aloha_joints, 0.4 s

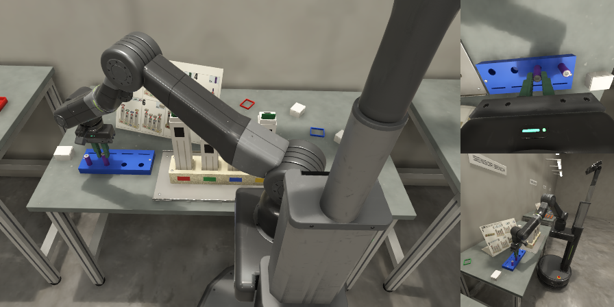R joints -68 71 52 0 57 68, 372 594 83, 0 0 -100, 0 100 0, 17. Torso joints 499. Base. Camera -431 152 926, 70 0 -72, 2 -100 2
[-1.184, 1.241, 0.906, -0.001, 0.992, 1.181, 0.15, 0.499, 0.000, 0.000, 0.000]

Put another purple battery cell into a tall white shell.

[-1.133, 1.110, 1.033, -0.001, 0.998, 1.130, 0.08, 0.499, 0.000, 0.000, 0.000]
